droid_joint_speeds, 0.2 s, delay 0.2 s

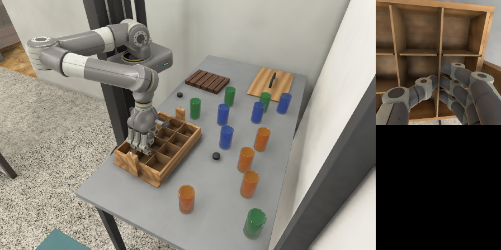R joints 98 84 89 124 -127 106 74, 422 -289 63, 3 -13 -99, 14 -98 13, 0, tips 0 -11 175, 30 9 178, 0 9 177, -30 9 178. Torso joints 780. Base. Camera 968 -676 741, -49 57 -66, 76 65 0

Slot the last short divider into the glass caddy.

[0.00, 0.00, -0.02, -0.02, 0.00, -0.01, -0.01, 1.00, 0.000, 0.000, 0.000, 0.000, 0.000, 0.000, 0.000, 0.000, 0.000, 0.000, 0.000, 0.000, -0.001, 0.000, 0.000, 0.00]
